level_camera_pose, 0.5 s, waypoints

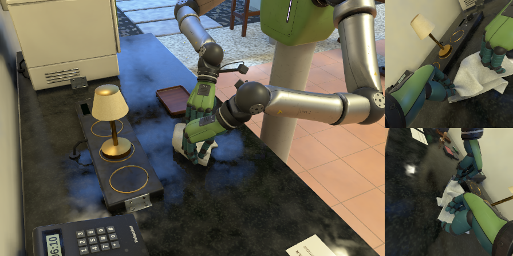R 47 575 794, -1 100 -7, -26 -7 -96, 29, tips 15 25 124, 21 68 125, 4 69 125, -12 70 122, -28 71 109. L 18 545 638, -8 100 2, 99 8 -10, 0, tips 16 -36 126, 22 -51 126, 5 -51 126, -13 -47 122, -28 -49 109. Camera 600, 1 59 81, 100 -1 0
R512644449499600493474493404029t500500500i500500500m500500500r500500500l500500500 L505636410492600502599508490000t500500500i500500500m500500500r500500500l500500500

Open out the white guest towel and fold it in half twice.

R512646449499600493474493404029l500501500 Lt503461480i497520491m501511494
